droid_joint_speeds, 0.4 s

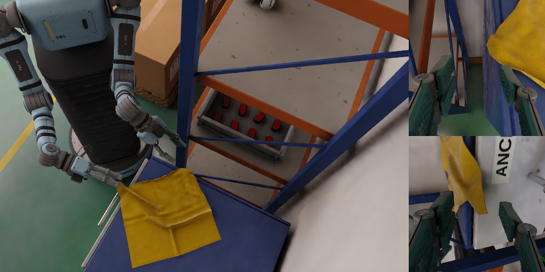R joints 36 -5 71 55 -62 32, 601 -1 1111, 57 77 -29, -19 -23 -96, 52. L joints 48 -18 85 -48 -98 31, 571 222 1162, 49 50 -71, 69 -72 -3, 52. Torso joints 484. Camera 1025 68 2367, -36 21 -91, 33 94 8

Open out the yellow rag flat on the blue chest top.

[0.08, -0.03, -0.17, 0.05, 0.09, -0.09, 0.79, 0.00, -0.03, -0.11, -0.09, 0.07, -1.69, 0.57, 0.000]
